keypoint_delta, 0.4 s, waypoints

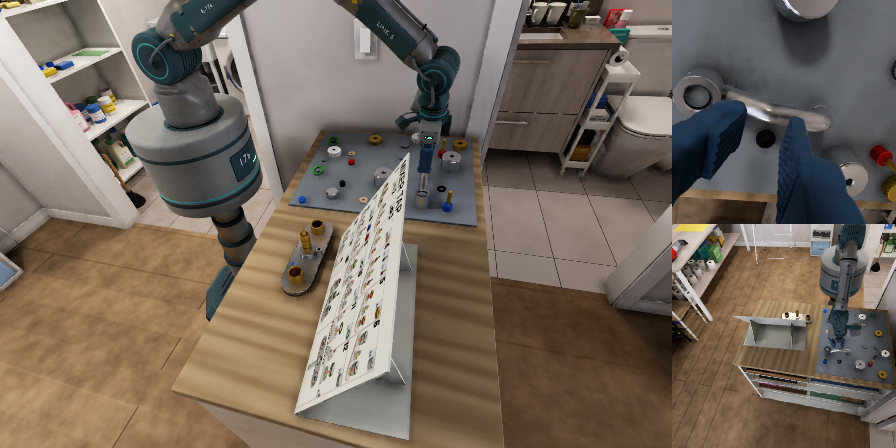R 204 504 740, 5 98 18, 28 -18 94, 29. Base. Camera 615, -6 70 71, 100 8 0

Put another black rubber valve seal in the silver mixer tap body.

R557528508501500498499501499
